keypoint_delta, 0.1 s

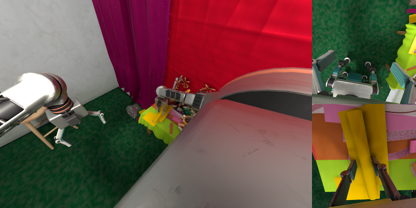R 46 789 627, 0 100 0, 83 0 -55, 42. L -317 447 234, 0 100 0, 69 0 72, 144. Head -46 47. Camera 813, 0 73 68, 100 0 0

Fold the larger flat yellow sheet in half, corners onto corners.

R500481500 L500500500
